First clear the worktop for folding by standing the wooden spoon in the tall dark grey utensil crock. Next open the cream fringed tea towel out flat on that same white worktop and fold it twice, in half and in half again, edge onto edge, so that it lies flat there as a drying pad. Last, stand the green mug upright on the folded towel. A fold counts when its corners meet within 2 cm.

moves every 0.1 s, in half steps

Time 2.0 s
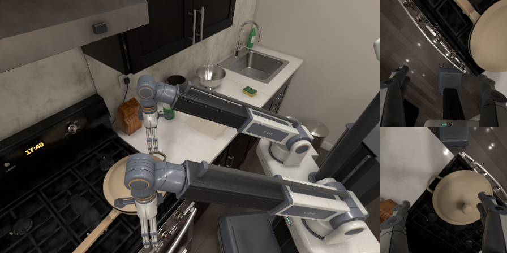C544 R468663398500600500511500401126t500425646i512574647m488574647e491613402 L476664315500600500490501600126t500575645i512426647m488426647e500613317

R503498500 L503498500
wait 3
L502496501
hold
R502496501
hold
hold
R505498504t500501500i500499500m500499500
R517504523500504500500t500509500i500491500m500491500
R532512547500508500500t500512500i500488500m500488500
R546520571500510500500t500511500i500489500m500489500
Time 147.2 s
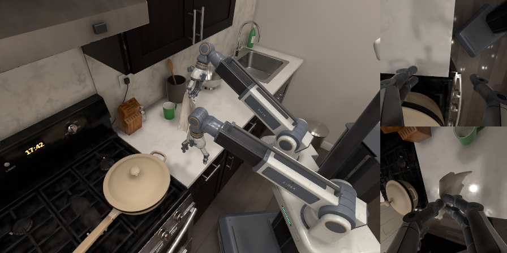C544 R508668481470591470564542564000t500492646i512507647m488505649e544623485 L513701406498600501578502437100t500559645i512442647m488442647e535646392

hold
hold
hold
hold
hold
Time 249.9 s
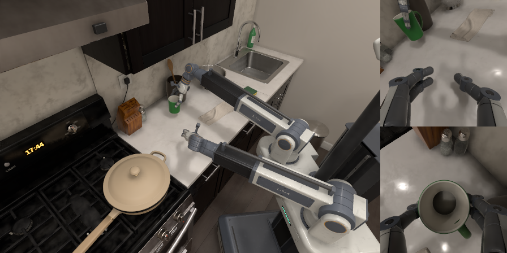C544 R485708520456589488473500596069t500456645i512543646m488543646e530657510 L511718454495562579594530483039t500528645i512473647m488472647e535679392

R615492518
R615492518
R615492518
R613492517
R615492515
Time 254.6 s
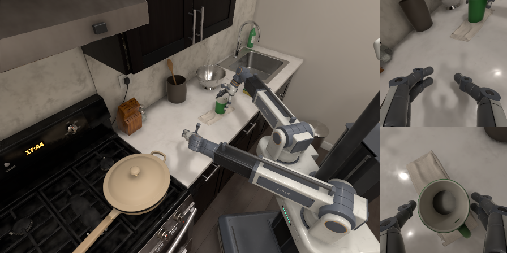C544 R562720534456589488473500596105t500438646i512561647m488561647e596668517 L511718454495562579594530483039t500528645i512473647m488472647e536679392

hold
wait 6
R504470498
R510440500
R519410502
R530398503
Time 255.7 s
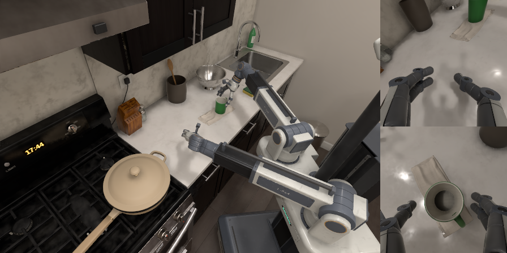C544 R563710534456589488473500596106t500438646i512561647m488561647e598660518 L511718454495562579594530483039t500528645i512473647m488472647e536679392

R549402505
R566416506
R565436505
R552452502
R527474501
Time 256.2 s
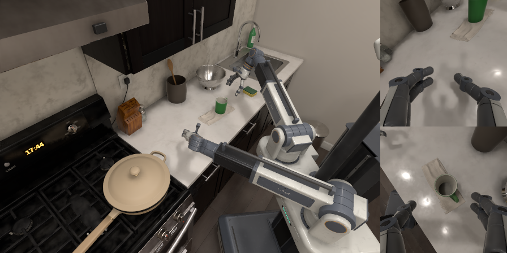C544 R577691536456589488473500596106t500438646i512561647m488561647e609644520 L511718454495562579594530483039t500528645i512473647m488472647e536679392

R511490499
hold
hold
hold
hold
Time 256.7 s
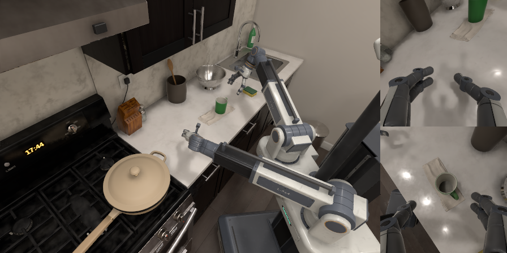C544 R578690536456589488473500596106t500438646i512561647m488561647e610643520 L511718454495562579594530483039t500528645i512473647m488472647e536679392

hold
hold
hold
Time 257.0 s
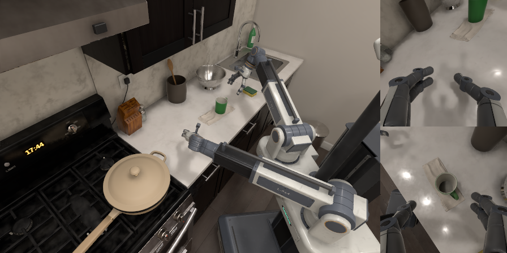C544 R578690536456589488473500596106t500438646i512561647m488561647e610643520 L511718454495562579594530483039t500528645i512473647m488472647e536679392

hold
hold
hold
hold
R501496498
done
